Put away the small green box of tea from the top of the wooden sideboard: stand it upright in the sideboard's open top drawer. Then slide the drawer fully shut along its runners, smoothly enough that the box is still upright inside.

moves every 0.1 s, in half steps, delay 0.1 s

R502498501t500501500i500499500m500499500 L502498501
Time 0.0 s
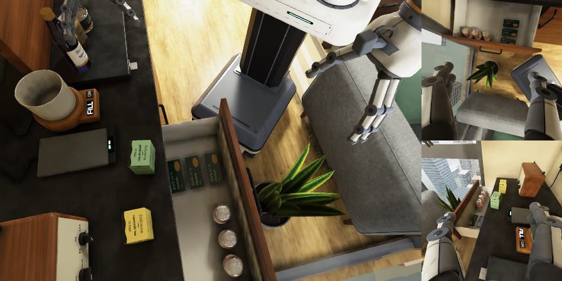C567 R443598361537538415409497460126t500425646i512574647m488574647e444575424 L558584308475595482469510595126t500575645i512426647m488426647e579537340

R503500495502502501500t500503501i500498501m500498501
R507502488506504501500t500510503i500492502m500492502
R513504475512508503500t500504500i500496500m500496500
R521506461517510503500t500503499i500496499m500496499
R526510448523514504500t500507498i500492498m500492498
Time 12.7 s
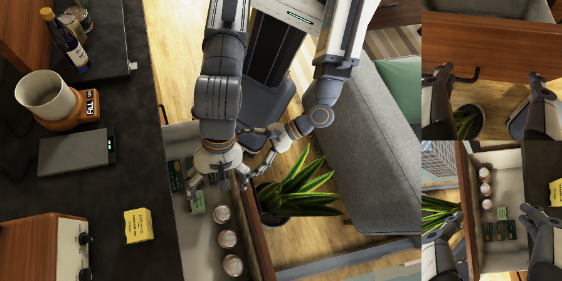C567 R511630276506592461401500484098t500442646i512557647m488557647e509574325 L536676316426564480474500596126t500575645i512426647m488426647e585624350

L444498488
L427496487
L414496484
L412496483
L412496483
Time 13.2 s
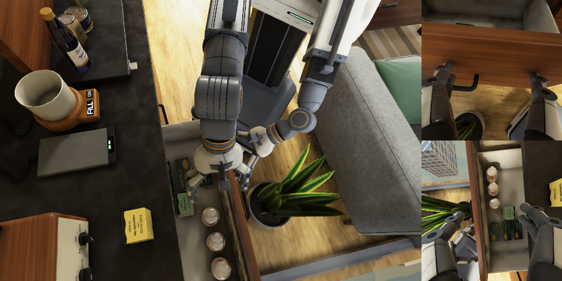C567 R511630276506592461401500484098t500442646i512557647m488557647e509574325 L519677312426565481475500597126t500576645i512426647m488426647e570625344

L412496483t500498501
L412496483
L412496483
L413496481
L413496481t500497501
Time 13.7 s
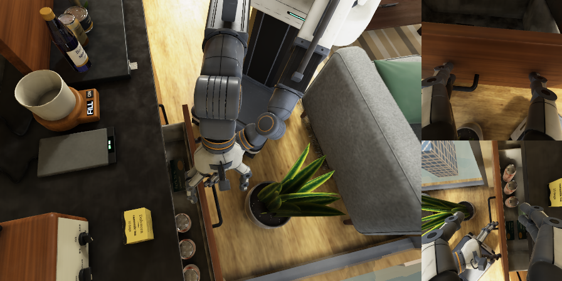C567 R511630276506592461401500484098t500442646i512557647m488557647e509574325 L499677308426565481475500597126t500576645i512426647m488426647e555626339

L415496482
L419496484
L429496486
L443496487t500496502
L458496492
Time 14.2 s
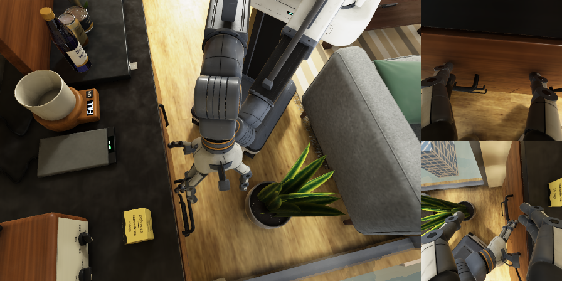C567 R511630276506592461401500484098t500442646i512557647m488557647e509574325 L478677304426565481475500597126t500576645i512426647m488426647e537627334

L469496493
L477496496t500495502
L481496496
L486496496
hold
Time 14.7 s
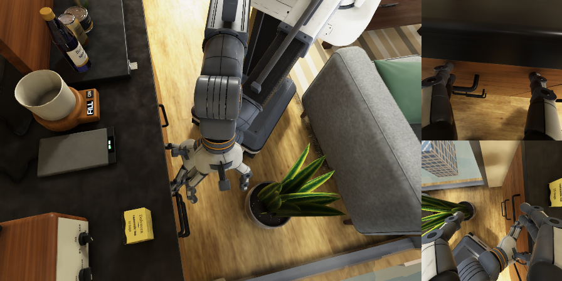C567 R511630276506592461401500484098t500442646i512557647m488557647e509574325 L472677303426565481476500597126t500576645i512426646m488426647e531627332

hold
R499498502 L498496499t500494502
L511496502
L534494506
L557488513t500499500
R502496501 L573476518t500503499
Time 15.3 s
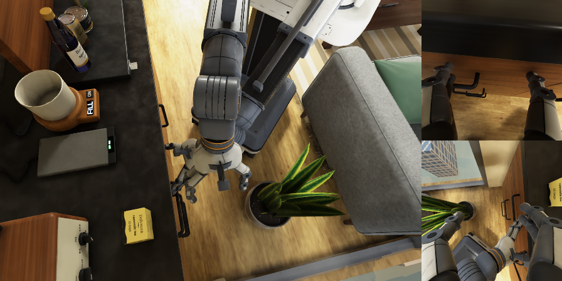C567 R510630276506592461401500484098t500442646i512557647m488557647e509574325 L474676303426565480474500597126t500571647i512426646m488426647e533627333

R499496502 L579468519t500504499
L571464517t500503499
L559466514
L542472511
L526480506
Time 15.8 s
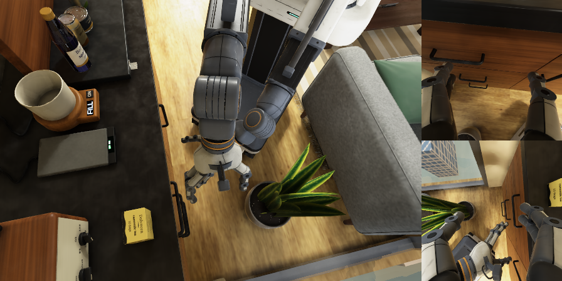C567 R510630276506592461401500484098t500442646i512557647m488557647e509574325 L493669307426564480474500596126t500575646i512426646m488426647e550620339

L512488503
hold
L501498503
hold
hold
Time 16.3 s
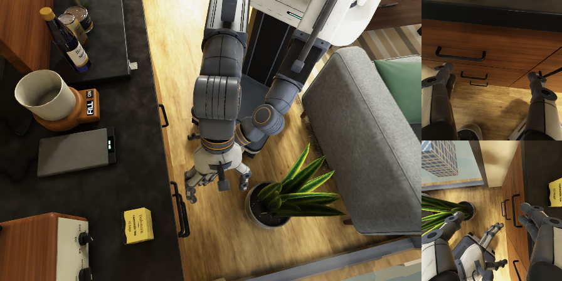C567 R510630276506592461401500484098t500442646i512557647m488557647e509574325 L497666308426565480474500596126t500575646i512426646m488426647e553617340

hold
hold
hold
hold
hold
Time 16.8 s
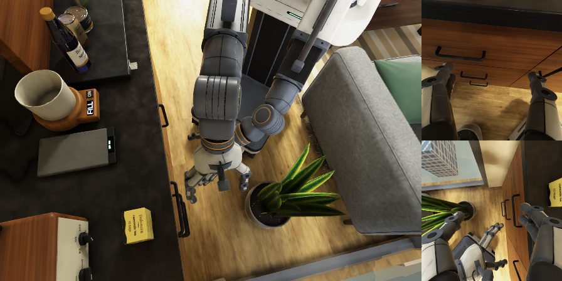C567 R510630276506592461401500484098t500442646i512557647m488557647e509574325 L497667308426565480474500596126t500575646i512426646m488426647e553617340

done
